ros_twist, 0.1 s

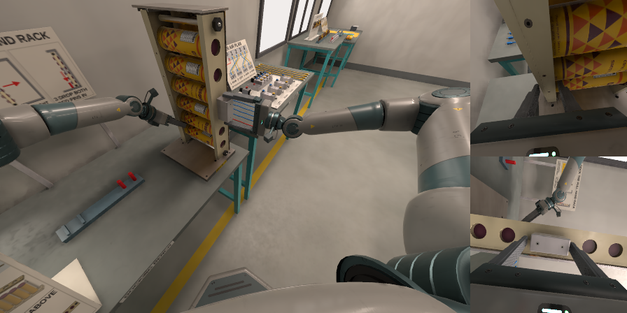R 685 -100 295, 60 80 0, 0 0 100, 110. L 855 124 146, 49 -51 -71, -72 -69 0, 48. Base. Camera 136 -16 623, 66 -14 -74, -21 -98 0

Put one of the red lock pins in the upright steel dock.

right_twist: {linear: {x: -0.094, y: -0.131, z: 0.004}, angular: {x: 0.00, y: 0.00, z: 0.00}}
right_gripper: {position: 0.110}
left_twist: {linear: {x: -0.148, y: 0.156, z: 0.062}, angular: {x: 0.00, y: 0.00, z: 0.00}}
left_gripper: {position: 0.048}
cmd_vel: {linear: {x: 0.000, y: 0.000}, angular: {z: 0.00}}
